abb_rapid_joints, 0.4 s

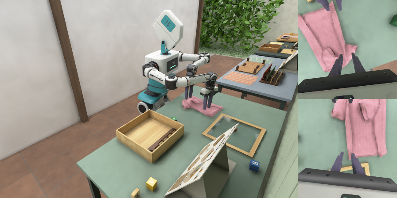R joints 90 27 -87 79 89 -93 -100, 536 -136 78, 0 0 -100, 47 88 0, 32. L joints 97 -2 -91 92 97 -89 72, 356 -88 93, -1 1 -100, -36 -93 -1, 36. Torso joints 297. Base. Camera 860 -1332 801, -52 70 -48, 81 59 -3
T_ROB_R: MoveAbsJ [89.8,26.5,-86.9,78.8,89.3,-92.7,-99.9], vmax, fine, tool0;
T_ROB_R: g_MoveTo 31.9;
T_ROB_L: MoveAbsJ [96.6,-2.0,-91.0,91.7,97.1,-89.0,72.3], vmax, fine, tool0;
T_ROB_L: g_MoveTo 35.8;
Set_torso [297.0];
Set_base [0.0,0.0,0.0];

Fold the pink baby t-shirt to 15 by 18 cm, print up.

T_ROB_R: MoveAbsJ [89.6,24.9,-88.8,77.5,89.0,-90.9,-112.7], vmax, fine, tool0;
T_ROB_L: MoveAbsJ [96.6,-9.0,-93.5,85.2,97.4,-85.9,85.9], vmax, fine, tool0;
Set_torso [293.1];
